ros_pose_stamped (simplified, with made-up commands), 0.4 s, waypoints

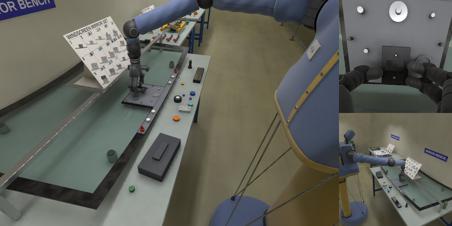R 862 -415 73, 0 1 -100, 6 100 1, 45, tips 0 -36 159, 15 32 161, -15 32 160. Base. Camera 444 540 701, 17 -76 -63, -98 -22 0
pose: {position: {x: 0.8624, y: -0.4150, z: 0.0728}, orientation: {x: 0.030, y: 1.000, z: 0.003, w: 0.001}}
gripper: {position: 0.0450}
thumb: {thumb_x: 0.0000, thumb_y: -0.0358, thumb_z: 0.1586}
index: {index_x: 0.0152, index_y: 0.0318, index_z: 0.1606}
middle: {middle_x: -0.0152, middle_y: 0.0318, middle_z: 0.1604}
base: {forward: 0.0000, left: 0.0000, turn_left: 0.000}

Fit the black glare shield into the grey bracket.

pose: {position: {x: 0.8621, y: -0.4147, z: 0.0626}, orientation: {x: 0.030, y: 1.000, z: 0.003, w: 0.002}}
gripper: {position: 0.0302}
thumb: {thumb_x: 0.0000, thumb_y: -0.0302, thumb_z: 0.1561}
index: {index_x: 0.0152, index_y: 0.0282, index_z: 0.1593}
middle: {middle_x: -0.0152, middle_y: 0.0277, middle_z: 0.1591}
